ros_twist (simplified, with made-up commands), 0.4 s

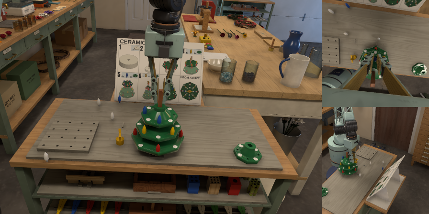R 489 -415 181, 0 0 -100, -1 -100 0, 13. Camera -282 -390 613, 85 -3 -52, 0 -100 6

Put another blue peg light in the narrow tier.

twist: {linear: {x: -0.001, y: 0.000, z: -0.009}, angular: {x: 0.00, y: 0.00, z: 0.00}}
gripper: {position: 0.009}
